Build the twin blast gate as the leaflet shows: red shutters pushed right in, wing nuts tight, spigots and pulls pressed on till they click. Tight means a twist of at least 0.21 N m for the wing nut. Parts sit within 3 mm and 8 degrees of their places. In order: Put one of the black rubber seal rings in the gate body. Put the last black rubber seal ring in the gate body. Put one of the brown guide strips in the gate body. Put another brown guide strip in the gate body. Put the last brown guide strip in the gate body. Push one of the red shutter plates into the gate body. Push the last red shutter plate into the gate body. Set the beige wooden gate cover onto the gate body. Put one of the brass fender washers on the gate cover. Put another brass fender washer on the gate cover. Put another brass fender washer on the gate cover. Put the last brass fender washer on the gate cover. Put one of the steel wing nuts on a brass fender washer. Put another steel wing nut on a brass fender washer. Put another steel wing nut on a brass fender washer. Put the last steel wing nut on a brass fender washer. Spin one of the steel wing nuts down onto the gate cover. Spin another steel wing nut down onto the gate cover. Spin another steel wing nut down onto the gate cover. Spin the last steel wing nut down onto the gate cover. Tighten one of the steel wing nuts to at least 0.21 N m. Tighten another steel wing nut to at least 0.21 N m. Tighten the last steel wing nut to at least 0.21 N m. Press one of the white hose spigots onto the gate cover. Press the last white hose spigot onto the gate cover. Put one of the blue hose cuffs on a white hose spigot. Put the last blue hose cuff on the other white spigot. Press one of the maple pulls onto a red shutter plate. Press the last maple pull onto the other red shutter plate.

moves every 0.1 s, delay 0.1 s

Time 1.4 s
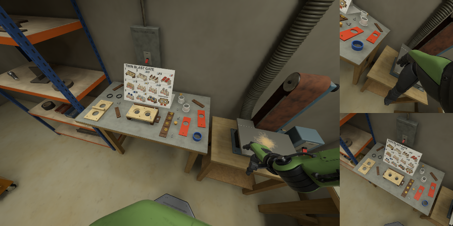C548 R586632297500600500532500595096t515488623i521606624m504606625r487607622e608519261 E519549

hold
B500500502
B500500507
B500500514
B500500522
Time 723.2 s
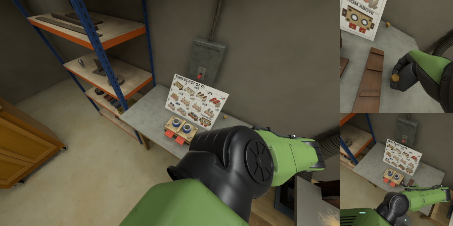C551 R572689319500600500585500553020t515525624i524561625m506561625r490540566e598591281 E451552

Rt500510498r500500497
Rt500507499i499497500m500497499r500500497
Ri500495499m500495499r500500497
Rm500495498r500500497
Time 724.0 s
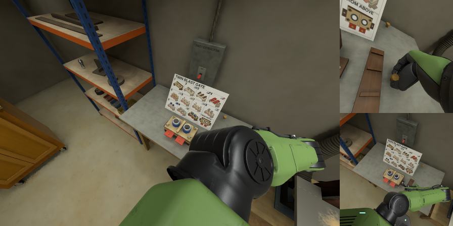C551 R572689319500600500585500553018t515527625i524560625m506561625r490540560e598591281 E451552

R499492500r500501499e500492500
R500483500e500483500
R500478500e500478500
R500480500m500497499r500501499e500479500
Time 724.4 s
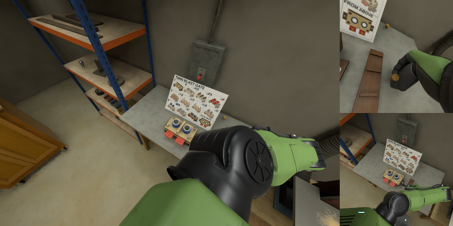C551 R572689319500600500585500553018t515527624i524560625m506561625r490541558e598590281 E451552

R500485500e500485500
hold
hold
hold
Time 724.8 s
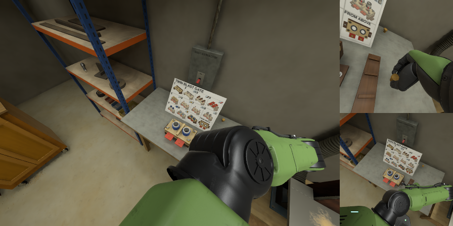C551 R572689319500600500585500553018t515527624i524560625m506561625r490542557e598591281 E451552

hold
R499499500
R496498504500498500500t500511498i499495498m500495498
R493496508500496500500t500512497i499494498m500494498r500501499
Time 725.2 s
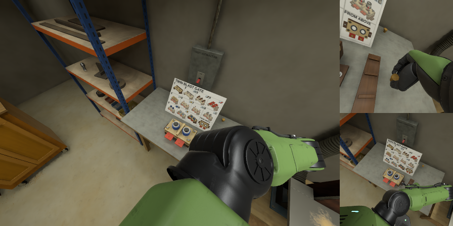C551 R572689319500600500585500553018t515527624i524560625m506561625r490542557e598590281 E451552

R488494512500495499500t501513497
R483492516500493498500m499493497
R481490518500492498500i499494498r500500499
R480489519500491498500t501512497
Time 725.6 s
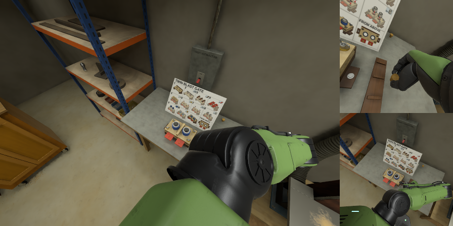C551 R567686324502600500580499560017t515528624i524560625m506561625r490543557e597591284 E451552

R480488519500491498500
R480487519500490498500
R479485518501490498500
R477483517501491498500
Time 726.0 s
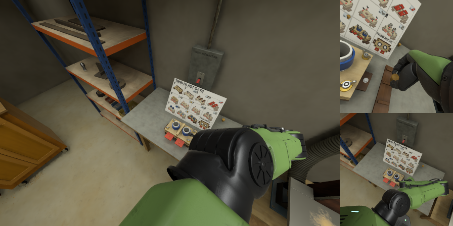C551 R558681333505600501570496571017t515528624i524560625m506560625r490543556e594593290 E451552

R478484516501491498500
R479484515501491498500
R479484516501491498500
R478484517501491498500
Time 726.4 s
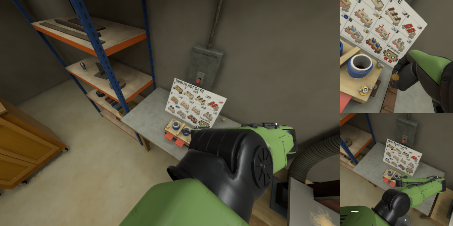C551 R548674340508600503560493580017t515528624i524560625m506560625r490543556e592594295 E451552

R478485516501491498500
R478485514501491498500
R477485512501491499500
R477486510501491501500
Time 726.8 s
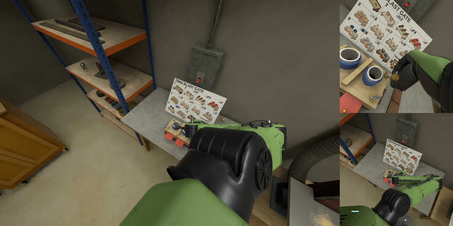C551 R540668346510599505550491586017t515528624i524560625m506560625r490543556e588596299 E451552

R476487509501491501500
R475488509500491501500
R473491506499490502500
R472494504499489503500
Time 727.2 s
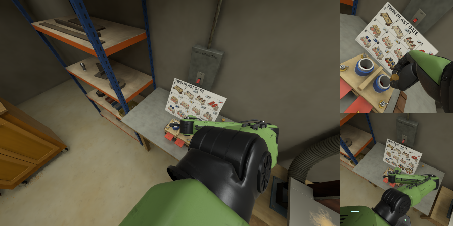C551 R528662351508599507536491593017t515528624i524560625m506560625r490543556e585599301 E451552

R471497502498489503500
R470500500497488503500
R469502497497487502500
R470502495497487502500
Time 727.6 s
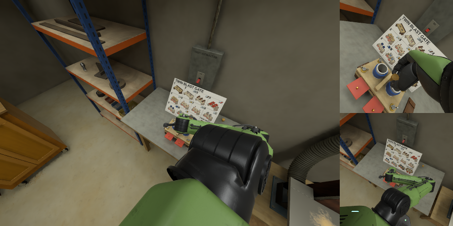C551 R515661351503600504520495598017t515528624i524560625m506560625r490543556e580607300 E451552

R471503494498487502500
R473503493498486502500
R476503492498487501500
R479503492499489501500
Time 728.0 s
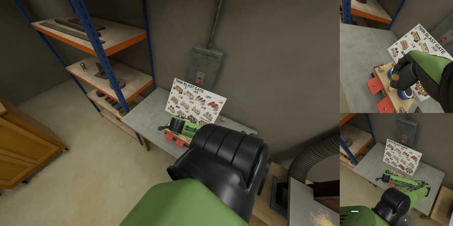C551 R503662349501600501500499600017t515528624i524560625m506560625r490543556e573615295 E451552

R483503494499491501500
R487502496500493501500
R493501497
R498500499
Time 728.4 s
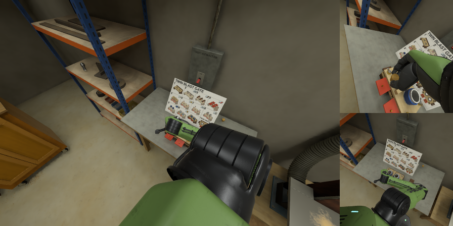C551 R497663347500600500488499599017t515528624i524560625m506560625r490543556e568620291 E451552

R500500500500500500500
R500500500t500512497m500494498
hold
R499505499e499505499
R499513500e499514500
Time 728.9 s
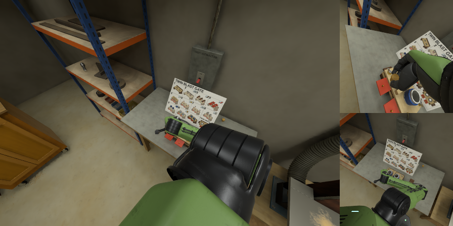C551 R497663346500600500487500599017t515528624i524560625m506560625r490543556e568621291 E451552

R500521500e499521500
R500525500e499524499
R500525499e499524499
R500521499e499523500
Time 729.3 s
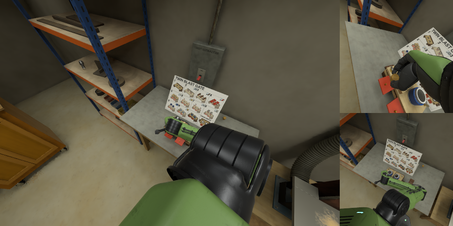C551 R497664347500600500487500599017t515528624i524560625m506561625r490543556e568621291 E451552

R500513499e499516501
Re499506500
R500500500500500500500
hold
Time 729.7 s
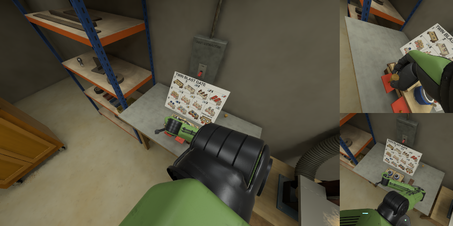C551 R497663346500600500488500599017t515528624i524560625m506561625r490543556e568621291 E451552

hold
hold
R500504500
R500509500e499509500
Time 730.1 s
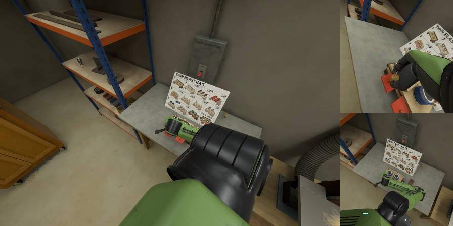C551 R497663346500600500488500599017t515528624i524560625m506561625r490543556e568621291 E451552

R499512500e499513500
R499509500e499511500
hold
hold
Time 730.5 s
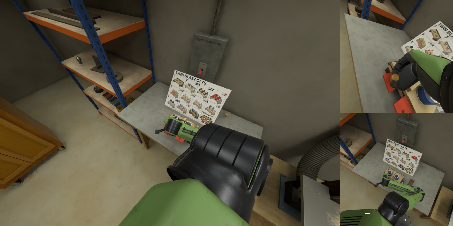C551 R497664346500600500488500599017t515528624i524560625m506561625r490543556e568621291 E451552

hold
hold
hold
R500502500
R500505500e500505500
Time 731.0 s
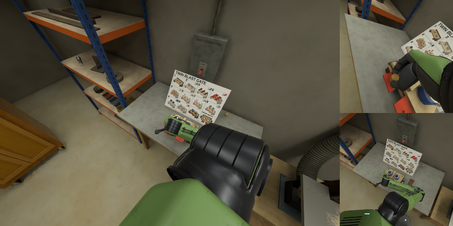C551 R497664346500600500488500599017t515528624i524560625m506561625r490543556e568621291 E451552

R500506499e500507500
hold
hold
hold
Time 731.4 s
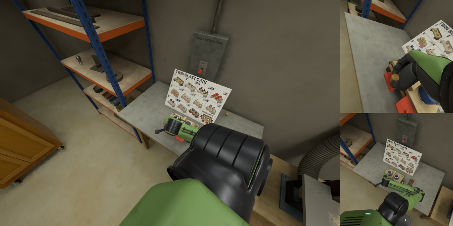C551 R497663346500600500488500599017t515528624i524560625m506561625r490543556e568621291 E451552

hold
R500501500
R500504500e500504500
R500506500e500507500
R500505500t501513497i499493498m500493497
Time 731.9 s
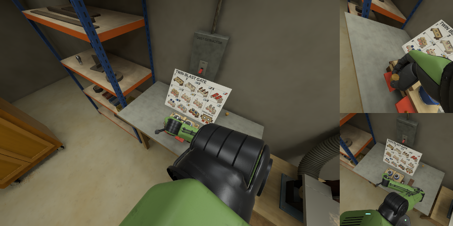C551 R497663346500600500487500599017t515528624i524559625m506560625r490543556e568620291 E451552

Rt502515496i499492497
Rt502517495m500491496
hold
Rm500492497
hold
R500504501
R500506501
R500507500e500504499
hold
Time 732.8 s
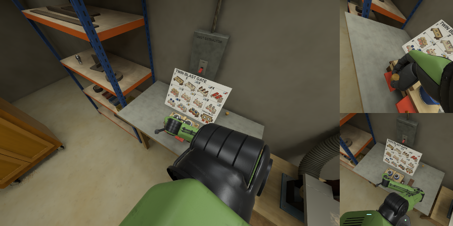C551 R496663347500600501487499599016t514528624i524559625m506560625r490543556e567621291 E451552

R501506501
hold
hold
R501505501
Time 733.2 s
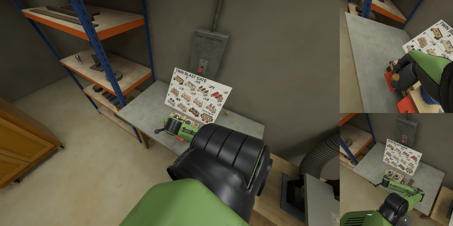C551 R496662347500600501487499599016t514529624i524559625m506561625r490543556e567621292 E451552

R501502501e500496498
R501499501e500493498
R500499501e500494499
Ri498493498m500492497
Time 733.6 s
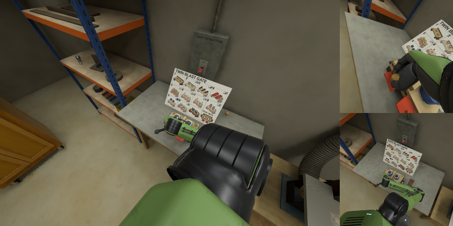C551 R497663346500600500487500599016t515529624i524559625m506561625r490543556e568621291 E451552

Rt501512497i499495499m500494498
hold
hold
R501500501
hold
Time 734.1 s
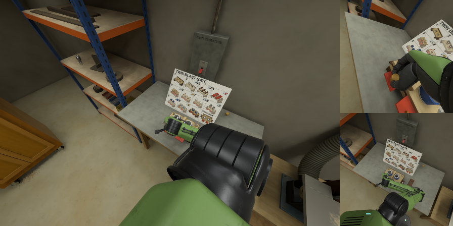C551 R497663346500600500488500599017t515528624i524559625m506561625r490543556e568621291 E451552

R502500501500501500500
R502500502t500515496i498494498m500493497
Rt500514496i498495498m500494497
Rt501516496i498494498m499494497
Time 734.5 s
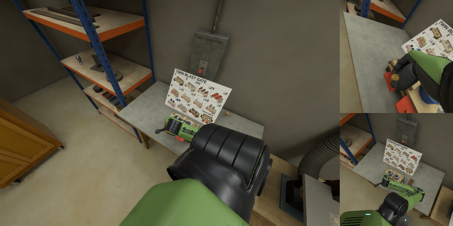C551 R497663347500600500489499599017t515528624i524559625m507560625r490543556e568620291 E451552

R501501502t501518495m499493497
Rt501519495
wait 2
Rt500515496i499495498m500495498
R500501502t500512497i499497499m500496499
R500501501t500510498m500497499
R500500500t500508498i500498499
Rt499507498m500498499r500500501
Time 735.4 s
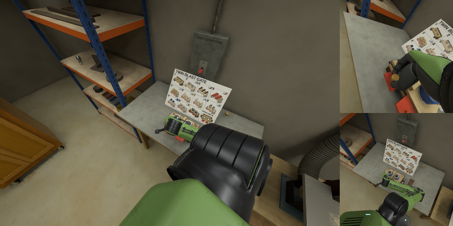C551 R497663347500600500488500599017t514528624i524559625m506560625r490543556e568621291 E451552

R500501500500499500500i500498500r500499502
Rt499505499i500499500m500498499r500499503
hold
R500500501r500499502
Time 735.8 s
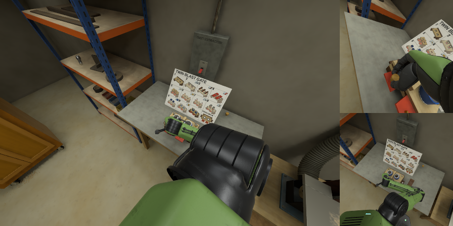C551 R497663346500600500488500599018t514528624i524560626m506561625r490542558e568621291 E451552

R500499501
R500497500r500500502e499498500
Re499497500
Rr500500501
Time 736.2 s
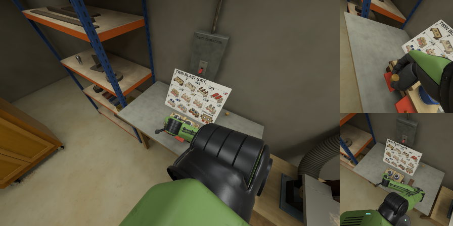C551 R497663346500600500488500599018t514527624i524560625m506561625r490541560e568621291 E451552

Rt500505499
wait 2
R499499500
R499498500
R500497500
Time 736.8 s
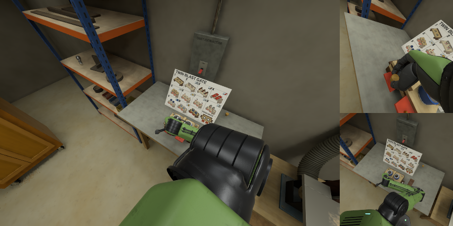C551 R497664346500600500488500599018t514527624i524560625m506561625r490541561e568621291 E451552

Re499497500
hold
hold
hold
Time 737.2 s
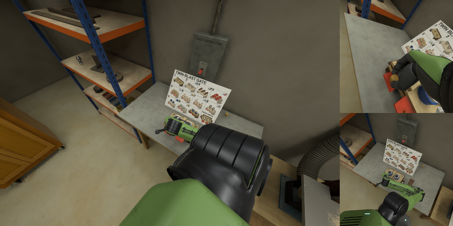C551 R497664347500600500488500599018t514528624i524559625m506561625r490541561e568621291 E451552

Rt500504500m500499500
Rt500501500i500499500
Rt500499500i500501500m500501500
Rt500498500i500502500m500502500
Rt500496500i500504500m500504500
Rt500495500i500505500m500505500
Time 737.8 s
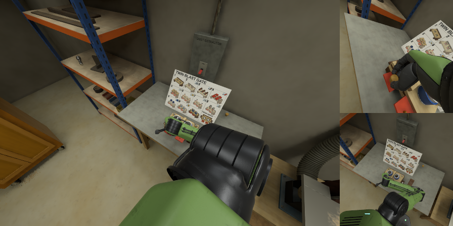C551 R497664347500600500488500599021t514526625i524561625m506562626r490541561e568621291 E451552

Rt501494500i500511500m500509500r500499502
Rt501497500r500499504
hold
Ri499502500r500500503
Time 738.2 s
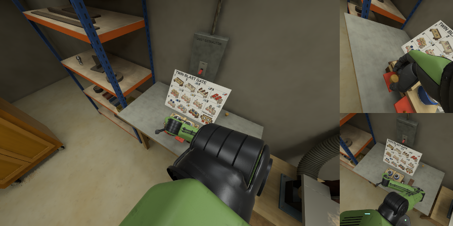C551 R497664347500600500488500599036t514521625i524571625m506571626r490540564e568621291 E451552

Rt501501500
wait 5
R500497500
R500491500e499492500
R500483500e499483500
